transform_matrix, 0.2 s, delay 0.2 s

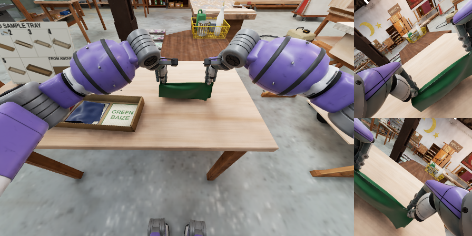R 642 -118 961, 13 2 -99, 98 13 13, 0, tips 14 35 125, 22 49 125, 3 49 126, -13 47 121. L 634 83 961, 13 -2 -99, -99 4 -13, 0, tips 15 -42 123, 22 -50 125, 2 -47 125, -13 -47 122. Base. Camera 171 3 1275, 62 3 -79, 4 -100 0
right matrix: -0.130 0.984 0.125 0.642 0.992 0.128 0.023 -0.118 0.007 0.127 -0.992 0.961; gripper: 0.000; thumb: 0.014 0.035 0.125; index: 0.022 0.049 0.125; middle: 0.003 0.049 0.126; ring: -0.013 0.047 0.121
left matrix: -0.044 -0.991 0.127 0.634 -0.999 0.043 -0.016 0.083 0.010 -0.128 -0.992 0.961; gripper: 0.000; thumb: 0.015 -0.042 0.123; index: 0.022 -0.050 0.125; middle: 0.002 -0.047 0.125; ring: -0.013 -0.047 0.122
base: 0.000 0.000 0.000

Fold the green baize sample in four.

right matrix: -0.129 0.970 0.208 0.613 0.992 0.127 0.026 -0.120 -0.001 0.210 -0.978 0.932; thumb: 0.019 0.071 0.108; index: 0.019 0.029 0.115; middle: 0.005 0.039 0.120
left matrix: -0.049 -0.976 0.211 0.604 -0.999 0.049 -0.004 0.082 -0.006 -0.211 -0.978 0.931; thumb: 0.019 -0.070 0.109; index: 0.019 -0.031 0.116; middle: 0.005 -0.038 0.120
